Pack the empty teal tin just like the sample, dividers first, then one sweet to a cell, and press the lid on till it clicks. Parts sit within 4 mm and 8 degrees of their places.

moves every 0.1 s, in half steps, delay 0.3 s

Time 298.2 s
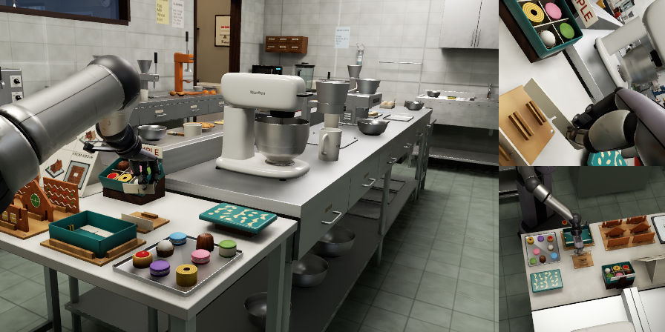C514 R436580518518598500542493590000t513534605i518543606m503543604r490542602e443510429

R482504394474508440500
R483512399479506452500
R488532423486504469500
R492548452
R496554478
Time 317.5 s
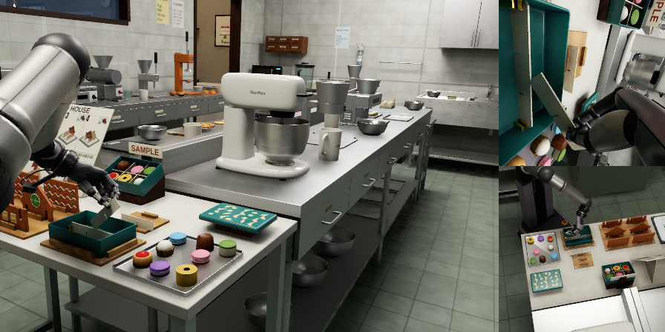C514 R422584487566567466536512593000t512534605i517544606m504543604r490542601e423504432

R499496502
R499498504
R499502502
R500504500
R501504498
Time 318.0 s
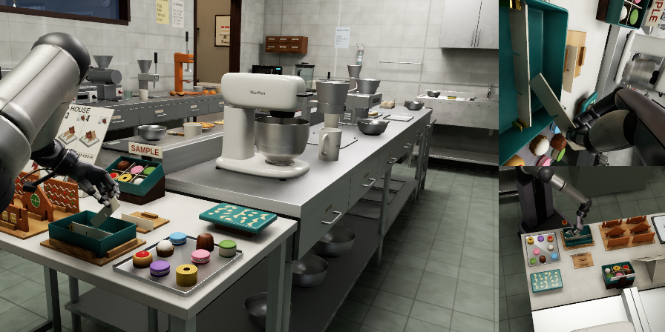C514 R422584487566567466536512593000t512534605i517544606m504543604r490542601e423504431

R499502496
R496502493
R494500492
R494500492
R494500492
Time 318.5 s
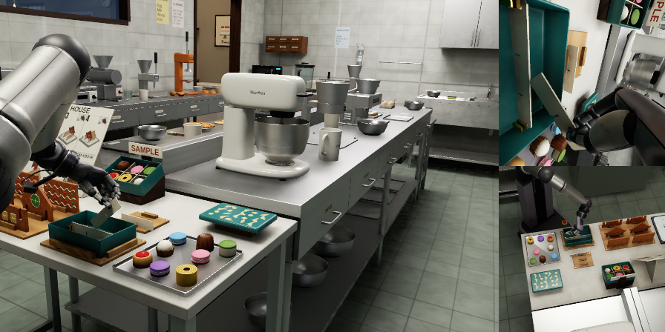C514 R422585487566567466536512593000t512534605i517544606m504543604r490542601e423504432

R494500492
hold
Rt500513494
hold
hold
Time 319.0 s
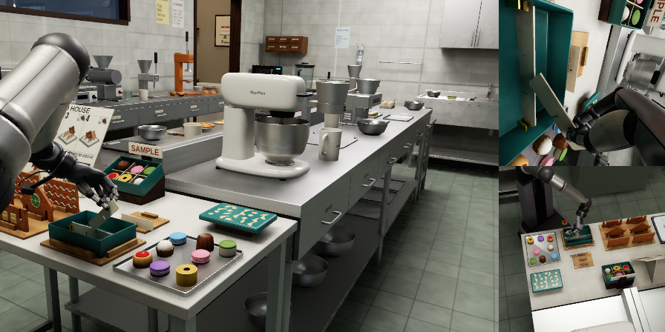C514 R422585486566567466536512593000t512534605i517544606m504543604r490542601e423504432

R498494499500506500500
R498488499498508499500
R499488504498508499500
R502490507
R505494512
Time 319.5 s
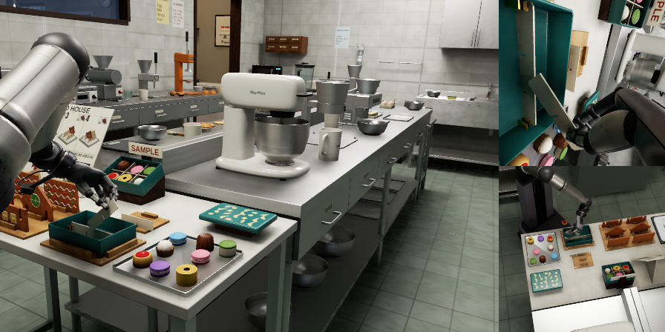C514 R422585485566567465537512592000t512533604i517543606m504543604r490542601e423504431

R507498512
R505502510
R503506505
R500508500t501514495
R499508498
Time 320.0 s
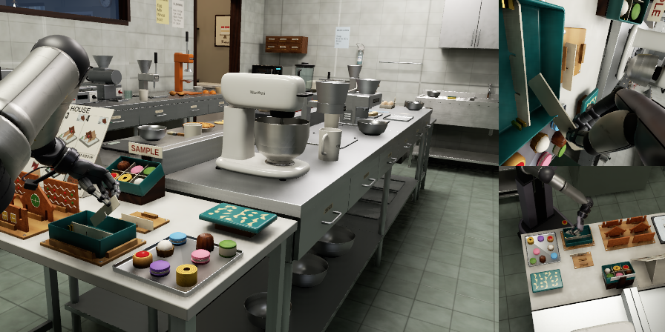C514 R422583487565566463540513591000t512533604i517543606m504543604r490542601e423504432

R497506495
R494502492
R494500492
R494498492
R494498492
